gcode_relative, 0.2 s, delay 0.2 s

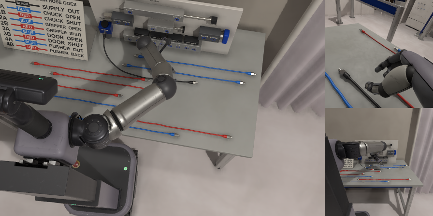R 420 -398 863, 10 -56 -82, -98 -22 3, 15, tips 13 20 104, 12 59 105, 5 36 62, -8 34 56. Base. Camera -178 -425 2281, 30 4 -95, 9 -100 -2

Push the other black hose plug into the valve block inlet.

G91 G1 X3.3 Y-23.5 Z-14.4 A-0.1 B0.5 C-1.6 S15.0
